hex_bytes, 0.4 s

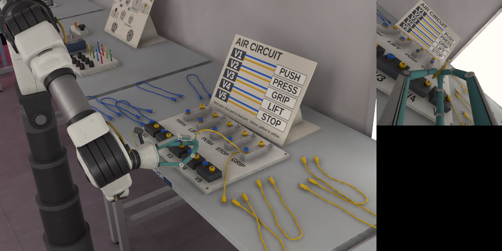R -38 811 1363, 84 13 53, 54 -17 -82, 5, tips 0 -12 199, 5 6 197, -4 6 197. Base. Camera 902, -3 48 88, 100 7 0

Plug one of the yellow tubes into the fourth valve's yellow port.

7B37F37E780C7E983EEC1800800800800800800800800800800800800
